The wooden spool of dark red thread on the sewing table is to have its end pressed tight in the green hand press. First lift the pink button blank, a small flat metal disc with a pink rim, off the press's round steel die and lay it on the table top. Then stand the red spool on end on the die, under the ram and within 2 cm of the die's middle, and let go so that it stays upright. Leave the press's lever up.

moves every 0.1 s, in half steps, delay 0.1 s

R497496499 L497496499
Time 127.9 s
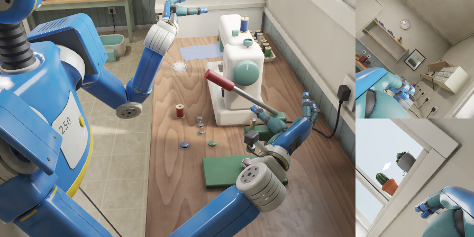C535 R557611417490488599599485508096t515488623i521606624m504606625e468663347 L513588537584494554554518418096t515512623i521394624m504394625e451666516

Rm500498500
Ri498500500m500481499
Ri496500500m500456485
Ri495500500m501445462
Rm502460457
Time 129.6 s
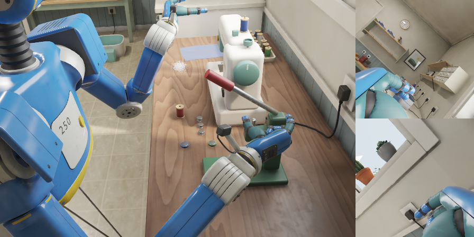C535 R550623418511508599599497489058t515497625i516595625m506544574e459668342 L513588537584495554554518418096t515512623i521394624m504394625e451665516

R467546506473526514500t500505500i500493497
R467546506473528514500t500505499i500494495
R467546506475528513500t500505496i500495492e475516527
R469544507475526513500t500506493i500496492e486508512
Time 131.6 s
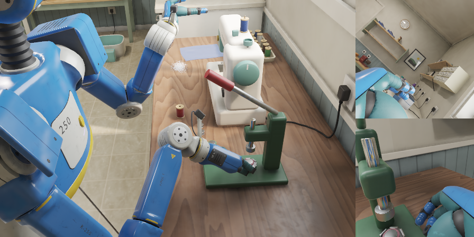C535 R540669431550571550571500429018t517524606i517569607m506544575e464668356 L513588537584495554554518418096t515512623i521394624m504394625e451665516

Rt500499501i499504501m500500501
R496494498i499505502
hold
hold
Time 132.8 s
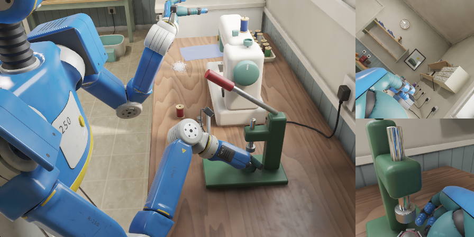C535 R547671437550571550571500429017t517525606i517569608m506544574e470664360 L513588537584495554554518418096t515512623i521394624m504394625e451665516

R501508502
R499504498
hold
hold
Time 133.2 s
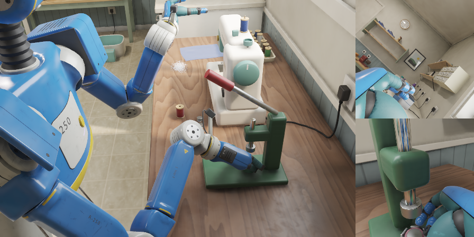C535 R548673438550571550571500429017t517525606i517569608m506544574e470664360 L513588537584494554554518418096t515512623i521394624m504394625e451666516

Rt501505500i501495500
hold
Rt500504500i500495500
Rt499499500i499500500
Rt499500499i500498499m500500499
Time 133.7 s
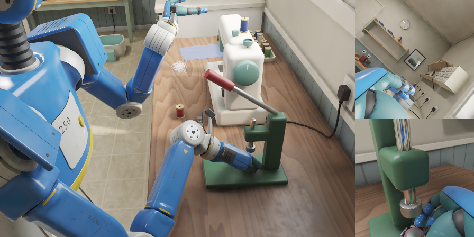C535 R548673438550571550571500429013t518527607i518566608m506544574e470664360 L513588537584495554554518418096t515512623i521394624m504394625e451666516

Rt500502498i501496498m500500497
hold
Rt500504499i501495499m500500497
R498494497i500495499m500500497
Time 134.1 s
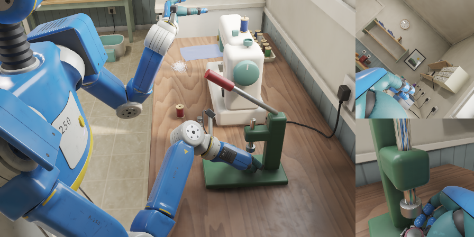C535 R548673438550571550571500429013t518527606i518566607m506544572e470664360 L513588537584495554554518418096t515512623i521394624m504394625e451666516

R497484495m500500497
R490476490t499503499i500496499m500500497
R482474481t499502499i500497499m500500497
R469482466
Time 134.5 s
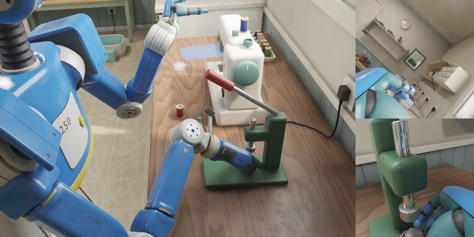C535 R547671438550571550571500429013t518527607i517565608m506544568e471664360 L513588537584495554554518418096t515512623i521394624m504394625e451666516

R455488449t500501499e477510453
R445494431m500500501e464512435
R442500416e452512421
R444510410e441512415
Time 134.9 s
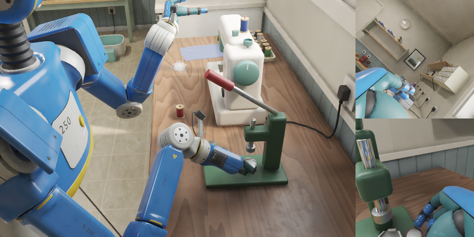C535 R539669428550571550571500429013t518527607i517565608m506544566e466666351 L513588537584495554554518418096t515512623i521394624m504394625e451665516

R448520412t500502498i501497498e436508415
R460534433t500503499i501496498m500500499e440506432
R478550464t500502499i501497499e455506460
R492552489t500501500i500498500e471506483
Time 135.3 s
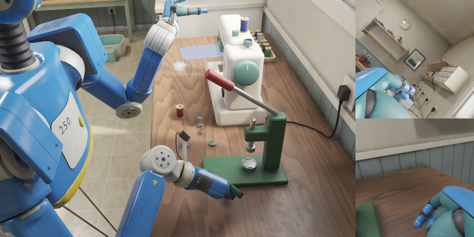C535 R529672413550571550571500429011t518528606i518564607m506544567e453668334 L513588537584494554554518418096t515512623i521394624m504394625e451666516

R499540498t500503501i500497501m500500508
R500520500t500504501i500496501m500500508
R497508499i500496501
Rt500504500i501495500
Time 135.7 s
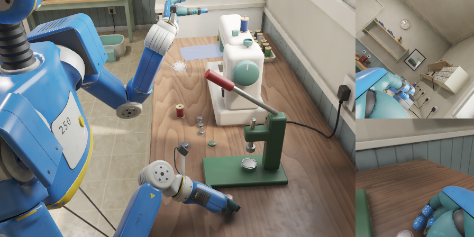C535 R528681410550571550571500429005t518532606i518560608m506543573e449669332 L513588537584495554554518418096t515512623i521394624m504394625e451666516

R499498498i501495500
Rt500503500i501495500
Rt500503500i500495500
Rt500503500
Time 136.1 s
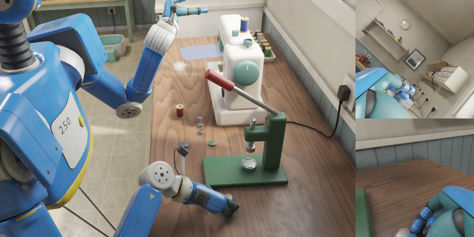C535 R528682410550571550571500429000t518536606i519554608m506544574e449669332 L513588537584495554554518418096t515512623i521394624m504394625e451666516

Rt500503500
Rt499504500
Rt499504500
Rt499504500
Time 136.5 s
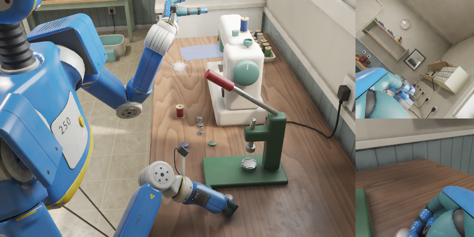C535 R528682410550571550571500429000t518539607i519551608m506544574e449669332 L513588537584495554554518418096t515512623i521394624m504394625e451666516

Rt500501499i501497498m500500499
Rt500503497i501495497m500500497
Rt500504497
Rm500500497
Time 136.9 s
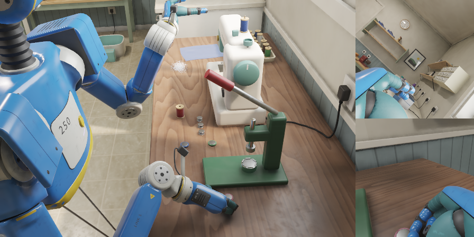C535 R528682410550571550571500429000t518540606i519551608m506544573e449669332 L513588537584495554554518418096t515512623i521394624m504394625e451666516

Rm500500497
Rt501503498
Rt500497501i500504500m500499500
Rt498486501i498515500m500500502
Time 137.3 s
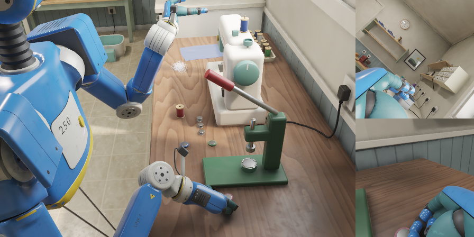C535 R528682410550571550571500429000t518540606i519551608m506544569e449669332 L513588537584495554554518418096t515512623i521394624m504394625e451666516

Rt497480501i497525500m500501503
Rt497481501i498519500m500500502
Rt499486500i499511500m500500503
Rt500495499
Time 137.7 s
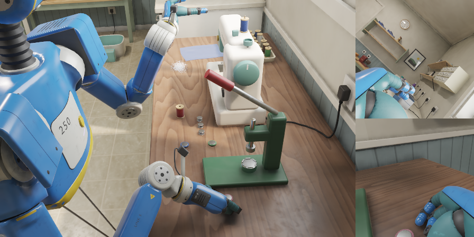C535 R528682410550571550571500429022t515522607i517573608m506544572e449669332 L513588537584495554554518418096t515512623i521394624m504394625e451666516

Rt501499499
R496492501t501500500i500501500
R490472510
R480448521502498499500t500499500i499502499
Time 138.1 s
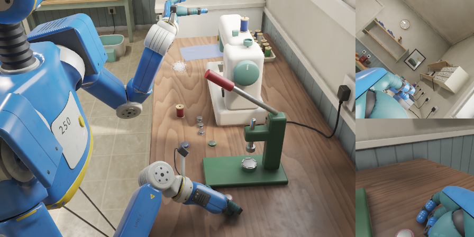C535 R528682410550571550571500429028t516517607i517576608m506544574e449669332 L513588537584495554554518418096t515512623i521394624m504394625e451666516

R472432541504492499500t500499500e527500528
R469432561508486497500t499498501i499502501e532498532
R469450578512476496500e525500529
R473474584517468496500t499498502i499502502e512502521
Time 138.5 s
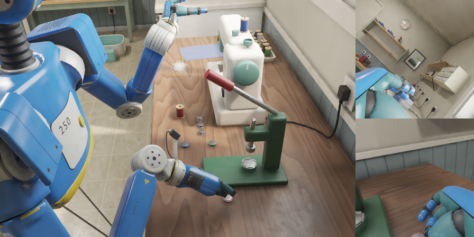C535 R523670418548569554574501433030t516516607i516578608m506544574e453669337 L513588537584495554554518418096t515512623i521394624m504394625e451665516

R477486586519464496500e508500511
R479490585519464496500t500498502i500502502e510498510
R479492585520464494500i500501502e511498512
R479492585520464494500t500498503i500501503e514498512
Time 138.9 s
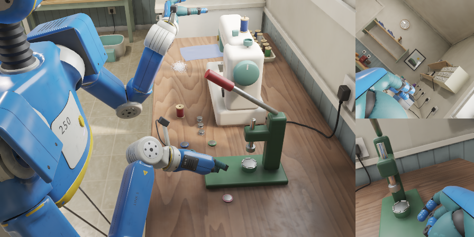C535 R518666436535560572588506452034t515514609i515580610m506544574e456669341 L513588537584495554554518418096t515512623i521394624m504394625e451665516

R480492587519464496500e517496515
R480492587519464496500t500499503i500501503e521494520
R481492589519464496500t500499502e525492522
R482492586521464495500t500498502i500502502e529490524
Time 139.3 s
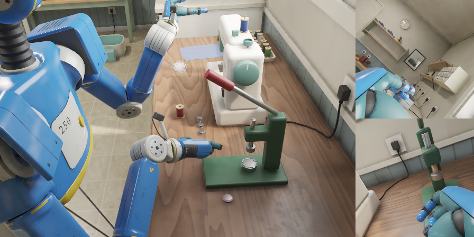C535 R514664455517549585597507476036t515512612i515582613m506544574e459669345 L513588537584495554554518418096t515512623i521394624m504394625e451665516

R482492586521464495500e531488527
R480494587520464494500t500498502i500502502e534484532
R481492589518464495500t500499502
R481494589518466495500t500499502i500501502
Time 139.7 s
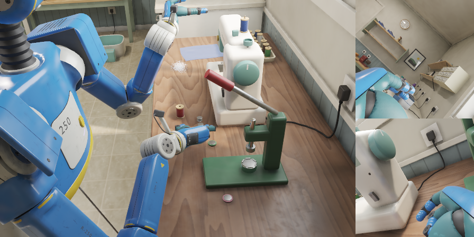C535 R509663474496537593600505502040t515510615i515584616m506544574e465666351 L513588537584495554554518418096t515512623i521394624m504394625e451666516

R481502591519468496500t500499502i500501502
R480514590517470496500
R483530573510480498500
R487536548
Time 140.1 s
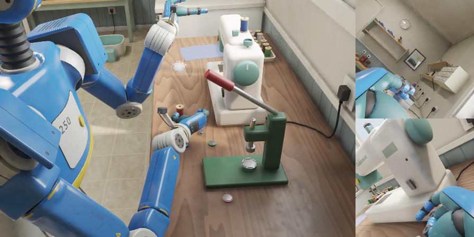C535 R505663492476526594597501525042t515508617i515586618m506544574e472663362 L513588537584495554554518418096t515512623i521394624m504394625e451665516

R492526523
hold
R499498498
hold
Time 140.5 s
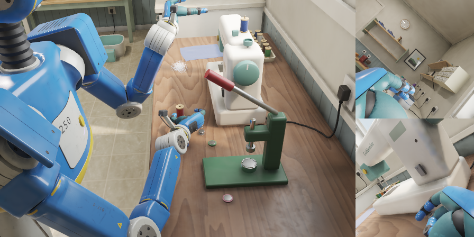C535 R503669499473524593596500528042t515508617i515586618m506544574e471664368 L513588537584495554554518418096t515512623i521394624m504394625e451665516

hold
Ri500501501m500500501
Rt501495504i501506505m499501514
Rt502488506i503513506m498515536
Rt497485505i505515504m498547546
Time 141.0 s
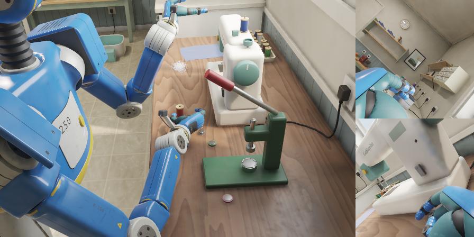C535 R503669499473524593596500528047t516505620i515591622m506543583e470664368 L513588537584495554554518418096t515512623i521394624m504394625e451665516

Rt499486502i505512501m499558534
Rt501493500m500545513
Rt501496500m500520501
Rm500508499
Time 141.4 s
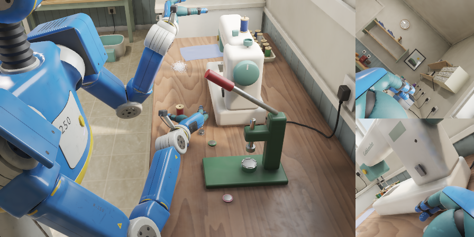C535 R503669499473524593596500528096t516490623i521606624m504601626e470664368 L513588537584495554554518418096t515512623i521394624m504394625e451665516

hold
Rt500501500i500499500m500498500
R495502506t500509501i500490501m500494500
R492510520t500510501i500492501m500493500
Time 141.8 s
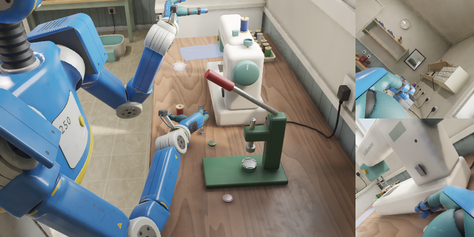C535 R503669499473524593596500528096t515489623i521604625m504604625e470664368 L513588537584495554554518418096t515512623i521394624m504394625e451665516

R488516532t500515500i500487500m500487500
R488516535t500513500i500488500m500487500e489504537
R487516534t500513500i500488500m500487500e491502536
R488514532i500488500m500488500e492500535
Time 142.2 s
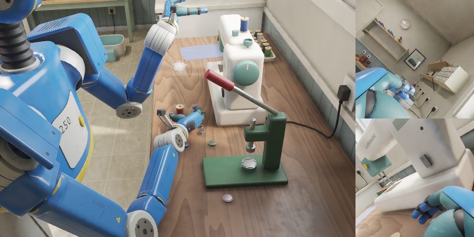C535 R501672506473524593596500528067t515506624i521588625m504589625e468665374 L513588537584495554554518418096t515512623i521394624m504394625e451665516

R489510530t500507500i500495500m500490500e496498532
R491508528t500505500i500495500m500495500e499494530
R490504521i500497500m500497500e500494522
Rm500499500
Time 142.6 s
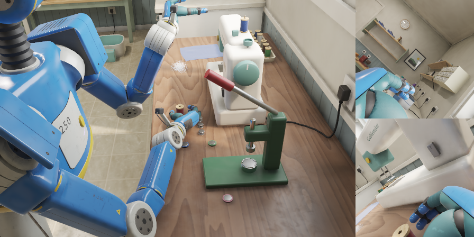C535 R499675512473524593596500528049t515515624i521579625m504579625e467665380 L513588537584495554554518418096t515512623i521394624m504394625e451666516

Rt500508499i500493499m500497499
Rt500503500i500498500m500499500
Rt500507499i500495499m500497500
Rt500502501i500497501m500496501
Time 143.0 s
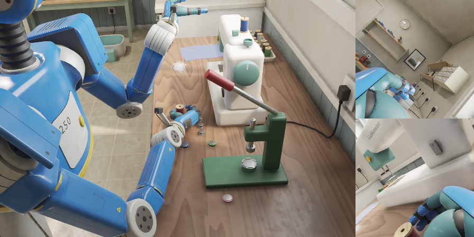C535 R499675513473524593596500528041t515520624i521574625m504577625e467664381 L513588537584495554554518418096t515512623i521394624m504394625e451665516

Rt500503501
Rt500502500i500497500m500496500
Rt500504500i500494500m500495500
Rt499505500i500494500m500495500
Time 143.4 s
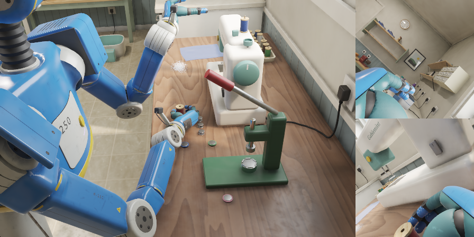C535 R499675513473524593596500528033t516523624i521570625m504572625e467664381 L513588537584495554554518418096t515512623i521394624m504394625e451665516

Ri500495500m500495500
Rt500504500i500494500m500495500
Rt500499500i500499500m500495500
Rm500495500
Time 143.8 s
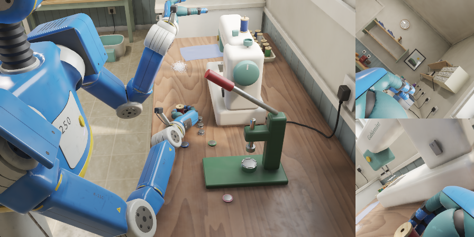C535 R499675513473524593596500528024t515526625i521565626m504566625e467664381 L513588537584495554554518418096t515512623i521394624m504394625e451665516

Rt500508498i500495498m500499499
Rt501516496i500490497m500498498
Rt502522494i500487496m500496498
Rm500495498
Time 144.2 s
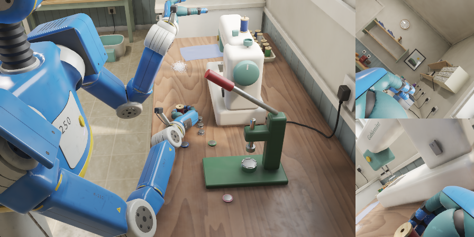C535 R499675513473524593596500528022t515527624i521564625m504565625e467664381 L513588537584495554554518418096t515512623i521394624m504394625e451665516

Ri499487496
R501492497t502518495
R505472494e526482492
R510450483500502500500e547468480
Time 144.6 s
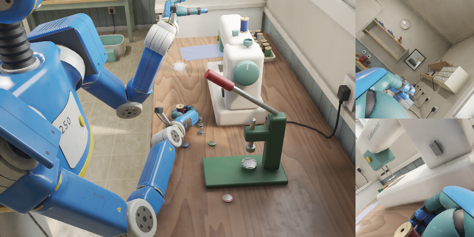C535 R499674513473524593596500528022t515528624i521564625m504565625e467664381 L513588537584495554554518418096t515512623i521394624m504394625e451665516

R515438463500508500500e540476463
R520442437500518500500e513498449
R521462417500528500500e476528441
R520482403502536499500e446546440
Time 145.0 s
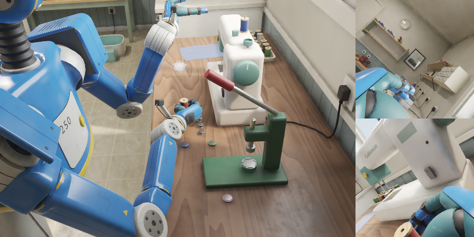C535 R503664504481525595598500520022t515528624i521564625m504565625e474661374 L513588537584495554554518418096t515512623i521394624m504394625e451665516

R521494398502538499500
R521498398500538500500
R522498399500538500500e427542458
R522498399500540500500e428536463
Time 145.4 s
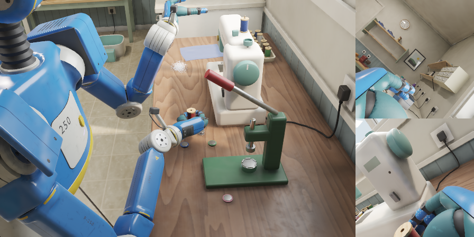C535 R509663484506525597600500494022t515528624i521564625m504565625e462670362 L513588537584495554554518418096t515512623i521394624m504394625e451665516

R521496400502540499500e429530469
R522496399502540499500e433524474
R524498401500540500500e436520478
R526498404500540500500e443516484
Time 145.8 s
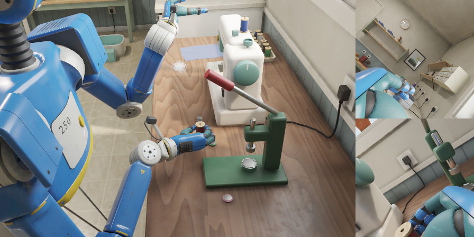C535 R514662463532524592594500467022t515528624i521564625m504565625e448676355 L513588537584495554554518418096t515512623i521394624m504394625e451666516

R529498405500540500500e447514490
R533498407500540500500e454510493
R536496404500540500500e462508497
R538496408499540498500e472506502
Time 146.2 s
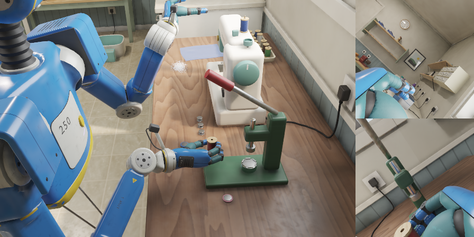C535 R522662444556524579582500443022t515528624i521564625m504565625e438678352 L513588537584495554554518418096t515512623i521394624m504394625e451665516

R542496410500540500500e480506506
R546496415502538499500e489504512
R550498421502538499500e498504518
R556500434500536500500e513502525
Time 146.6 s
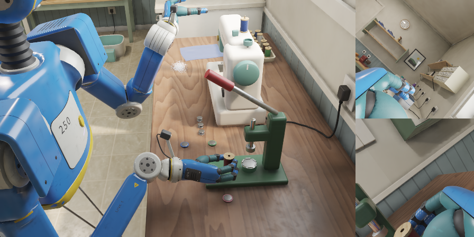C535 R531662425575524562564500423022t515528624i521564625m504565625e433679352 L513588537584495554554518418096t515512623i521394624m504394625e451665516

R563502471500524500500e532498536
R565506506500514500500e546494541
R562508530
R550508536
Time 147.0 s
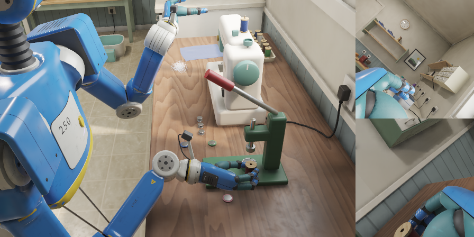C535 R545663420583524550551500414022t515528624i521564625m504565625e439679359 L513588537584495554554518418096t515512623i521394624m504394625e451666516

R528504537
R510502532
R501500519
hold
